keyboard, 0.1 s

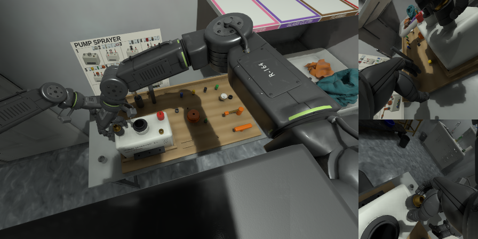R -223 479 222, 11 99 8, -84 14 -53, 47, tips 12 10 104, 19 69 106, 5 68 105, -9 33 55, -18 33 50. L -319 549 324, 0 100 0, -90 0 -43, 49, tips 12 -8 104, 20 -69 105, 5 -70 105, -8 -34 55, -18 -33 50. Base. Head -15 61. Camera 680, 0 88 48, 100 0 0

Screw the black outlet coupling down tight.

R> s1 i1 q12 l1
